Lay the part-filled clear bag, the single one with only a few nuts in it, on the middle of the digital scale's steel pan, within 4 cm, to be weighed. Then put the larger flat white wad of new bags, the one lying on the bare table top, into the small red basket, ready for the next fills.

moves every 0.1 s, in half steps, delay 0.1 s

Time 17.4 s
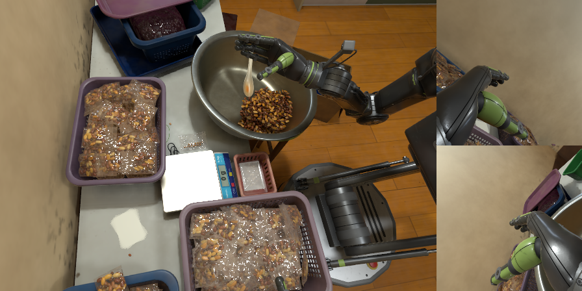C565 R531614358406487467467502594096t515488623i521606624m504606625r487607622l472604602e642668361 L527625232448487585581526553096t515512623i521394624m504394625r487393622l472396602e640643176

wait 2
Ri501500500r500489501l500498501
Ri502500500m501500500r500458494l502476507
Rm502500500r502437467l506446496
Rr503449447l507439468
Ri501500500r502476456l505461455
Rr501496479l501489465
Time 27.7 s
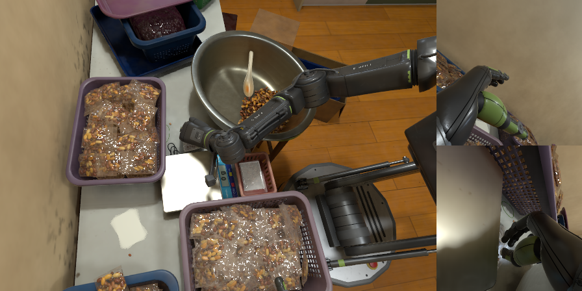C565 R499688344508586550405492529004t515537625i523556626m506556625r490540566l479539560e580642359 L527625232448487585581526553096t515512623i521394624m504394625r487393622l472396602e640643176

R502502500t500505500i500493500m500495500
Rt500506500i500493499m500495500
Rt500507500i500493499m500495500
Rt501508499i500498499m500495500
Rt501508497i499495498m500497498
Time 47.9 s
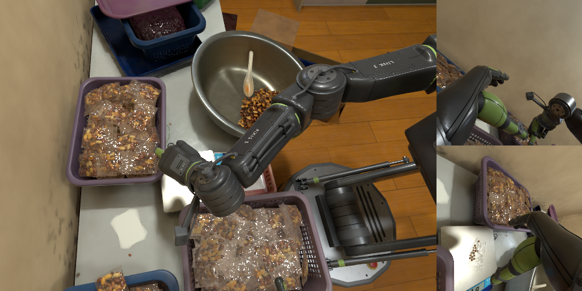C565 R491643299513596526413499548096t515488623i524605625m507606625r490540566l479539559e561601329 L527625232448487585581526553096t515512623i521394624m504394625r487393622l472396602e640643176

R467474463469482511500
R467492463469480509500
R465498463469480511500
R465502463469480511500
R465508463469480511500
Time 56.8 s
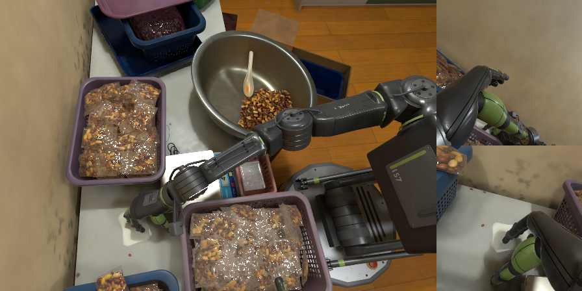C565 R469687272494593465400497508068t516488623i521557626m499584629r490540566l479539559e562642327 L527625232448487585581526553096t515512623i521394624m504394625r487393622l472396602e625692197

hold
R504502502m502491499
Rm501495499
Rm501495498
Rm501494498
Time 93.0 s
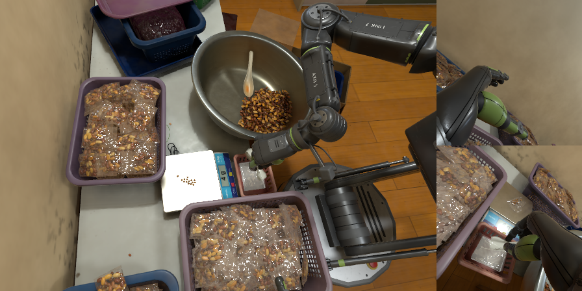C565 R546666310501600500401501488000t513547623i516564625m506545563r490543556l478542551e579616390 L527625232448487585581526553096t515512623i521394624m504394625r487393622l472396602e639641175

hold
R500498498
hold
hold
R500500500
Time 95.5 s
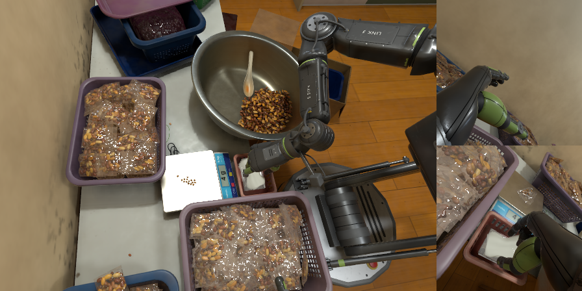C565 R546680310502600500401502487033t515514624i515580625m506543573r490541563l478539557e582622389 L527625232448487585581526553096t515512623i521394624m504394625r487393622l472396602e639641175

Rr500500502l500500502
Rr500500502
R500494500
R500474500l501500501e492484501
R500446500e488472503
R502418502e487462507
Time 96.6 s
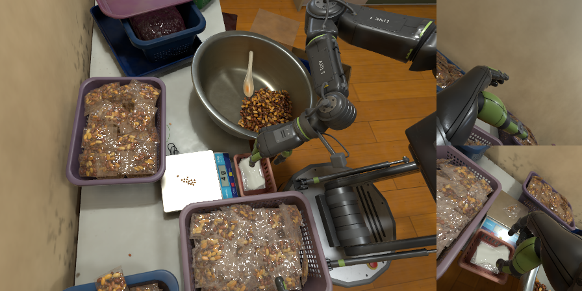C565 R546654310495599486401494487034t515513624i515580625m506544574r490541566l479539560e584611398 L527625232448487585581526553096t515512623i521394624m504394625r487393622l472396602e639641175

R503454506469500513500
R501460506473500512500
R502470504479500508500
R502480502486500505500
R502490500492500503500
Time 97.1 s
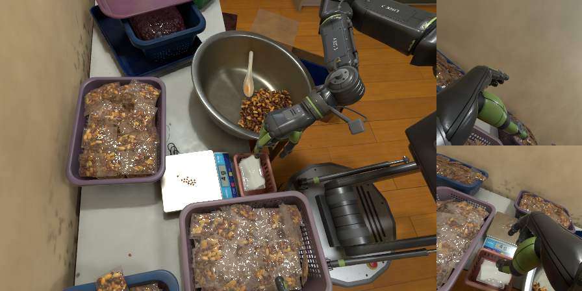C565 R547643310486592463402481491034t515513624i515580625m506544574r490541566l479539560e594608406 L527625232448487585581526553096t515512623i521394624m504394625r487393622l472396602e639641175

R500496500
R500498500
hold
hold
hold
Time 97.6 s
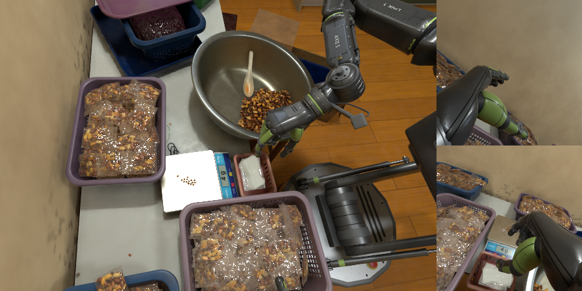C565 R547643310485591460402480492034t515513624i515580625m506544574r490541566l479539560e594608407 L527625232448487585581526553096t515512623i521394624m504394625r487393622l472396602e639641175

hold
hold
hold
hold
hold
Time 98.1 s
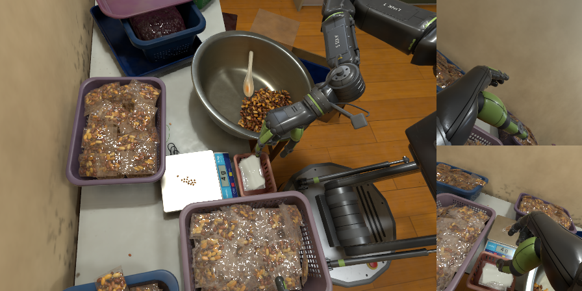C565 R547643310485591460402480492034t515513624i515580625m506544574r490541566l479539560e594608407 L527625232448487585581526553096t515512623i521394624m504394625r487393622l472396602e639641175

done
